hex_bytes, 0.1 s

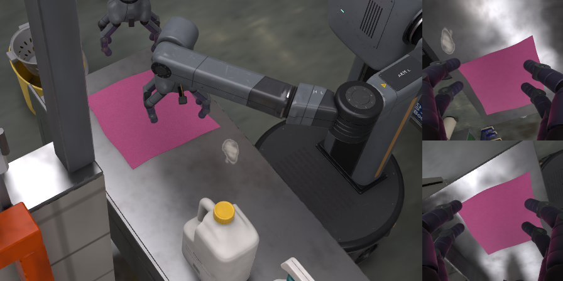R -118 1441 1308, 0 100 1, 99 0 16, 102, tips 22 -59 176, 22 62 176, -22 62 176, -22 -62 176. L 12 1441 1091, 2 100 0, -99 2 -16, 103, tips 22 60 176, 22 -63 176, -22 -63 176, -22 63 176. Camera 2453, 6 82 57, 100 -7 0

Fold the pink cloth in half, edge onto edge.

7AA8048387FD8047316468008008008007D77FF8007D78008008297FF79184083A80C7FC72562B8008008008008208008008208008007E0800
